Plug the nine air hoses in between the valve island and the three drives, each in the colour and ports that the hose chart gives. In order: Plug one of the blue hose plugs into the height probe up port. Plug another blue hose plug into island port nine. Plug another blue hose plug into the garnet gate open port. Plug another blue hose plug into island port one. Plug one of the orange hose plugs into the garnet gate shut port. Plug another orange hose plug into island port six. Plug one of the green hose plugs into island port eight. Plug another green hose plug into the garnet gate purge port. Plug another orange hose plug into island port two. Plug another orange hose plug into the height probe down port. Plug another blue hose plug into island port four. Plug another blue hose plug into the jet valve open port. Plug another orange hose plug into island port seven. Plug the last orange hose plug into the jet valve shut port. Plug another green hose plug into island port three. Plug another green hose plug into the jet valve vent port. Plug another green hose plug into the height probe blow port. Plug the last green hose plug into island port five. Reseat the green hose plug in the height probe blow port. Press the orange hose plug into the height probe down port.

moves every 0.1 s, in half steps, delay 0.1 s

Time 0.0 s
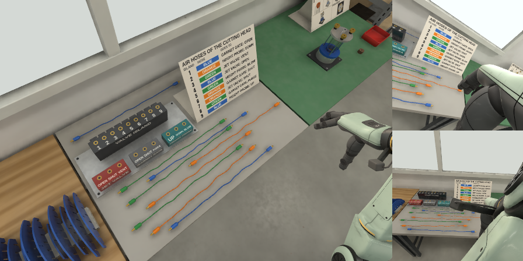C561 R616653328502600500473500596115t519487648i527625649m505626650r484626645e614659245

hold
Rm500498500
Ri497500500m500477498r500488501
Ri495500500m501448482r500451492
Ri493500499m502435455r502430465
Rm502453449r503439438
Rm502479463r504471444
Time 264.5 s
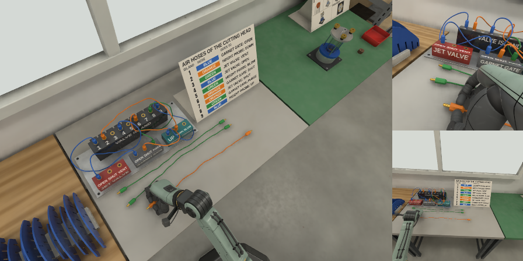C561 R477738298467591476444501583002t523539627i525568628m508553576r487551568e570717228

Rt500506499i501494498
hold
R498506499
R498500499
R498494499
R498486499
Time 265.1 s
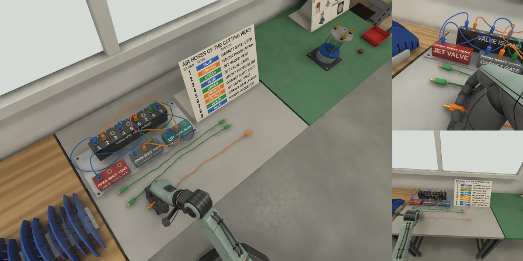C561 R477738298467591476444502583002t523539628i525567629m508554576r487552568e569717229

R500478500t500504499i500496498
R500468500t500502500i500498499
R502464501t500502499m500500501r500499501
R499476502m500500502
R499492502r500499502
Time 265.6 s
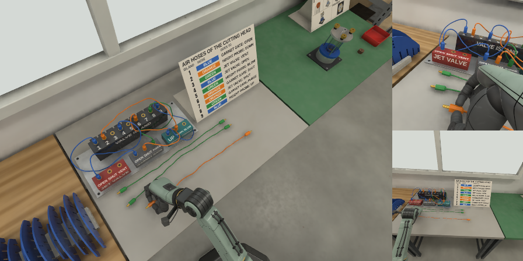C561 R477730298467591476444501583003t522538629i525567630m508554576r487552568e568717231

hold
hold
R499478502501500498500
R498456506503498495500t501503499i500497499m500500501
R494438523509498490500t501504498i500496498m499500500r500500499
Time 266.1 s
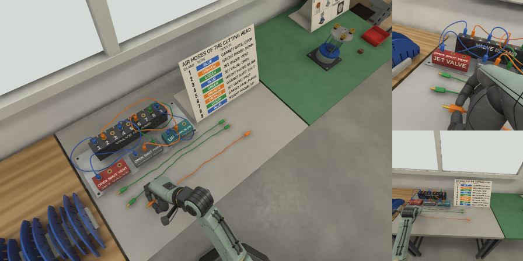C561 R476728298468592476444502583003t522538629i525567630m508554578r487551570e567716232

R492428540516498484500t501505498m500500499
R490426554519498479500t501506497i501495497r500500498
R489430560523498477500t501507497i501494497m500500498
R486436560525496474500t501506498i501495497r500501499
R487444559525496474500t501506498
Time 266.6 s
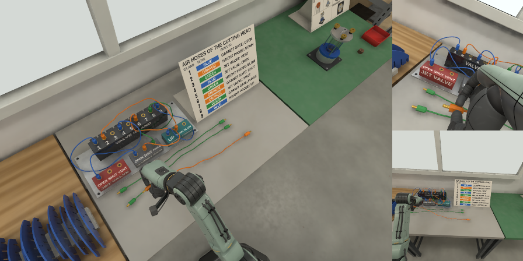C561 R475710310483598490442498581002t523539628i525566629m508554577r487551568e553710246

R487454559527498475500t501507497i501494496
R487462562527498475500t501508497i501493496
R486466563527498475500
R486470563527496475500t501509497i502491496
R486476563527496475500
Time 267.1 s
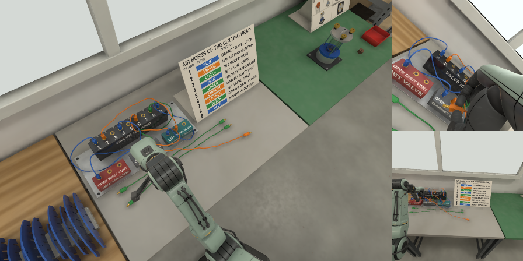C561 R472697330510598516438493578002t523539628i525566629m508554576r487552568e536698257

R485480565527498475500
R484484566528498476500
R481488567527496477500
R483492568526496476500
R486494568527496475500
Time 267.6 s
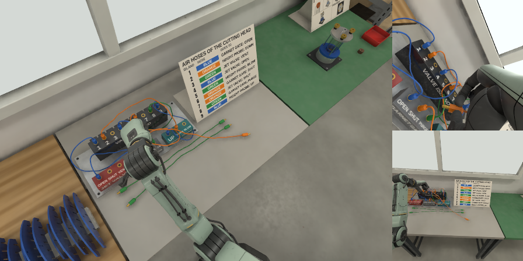C561 R469692348530588537435490575001t523539629i526566630m508554576r487552568e529691261

R485498569528496476500
R482502570528496476500
R481506574528496476500
R481510579527494477500
R485518576525494478500
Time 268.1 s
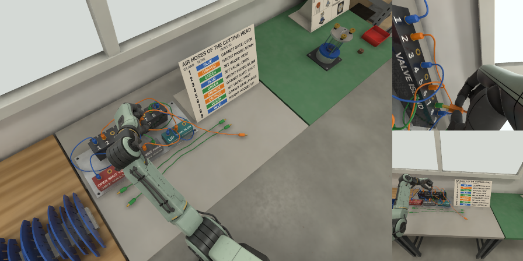C561 R466690369548567557430489571001t523539629i526566630m508554576r487552568e523683265

R487522573522496481500
R489536555520496485500
R495554533516496487500
R497560515511496491500
R498552503
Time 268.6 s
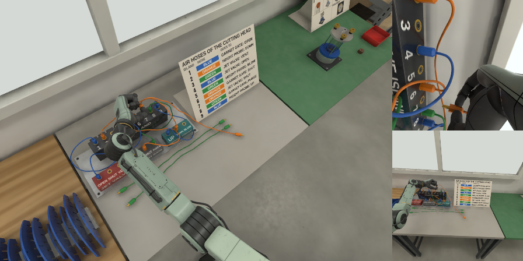C561 R463697386557545569427490568001t523539629i526566630m508554576r487552568e519675270

R498534499t502508497
R501514498500498500500t501506498i500494496m500501500
Rt501504499i500496498
hold
Rm500500501
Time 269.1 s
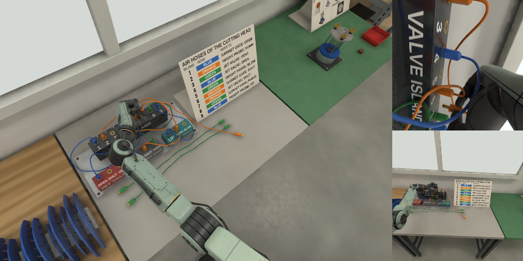C561 R463704386557542571426490566002t523539629i525566630m508554576r487552568e519676270

hold
hold
hold
R498508503503500495500t501506497i501494496
R497516505505500489500t501507497
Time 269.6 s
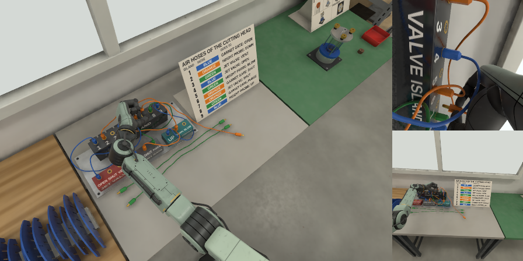C561 R463704386557542571426490566002t523538629i525566630m508554577r487552568e519676270

R495516504504500491500t500508497i501494498m500500499
R497514501i501494498
R500512500
R500512500
R501512503t501508496i501492495
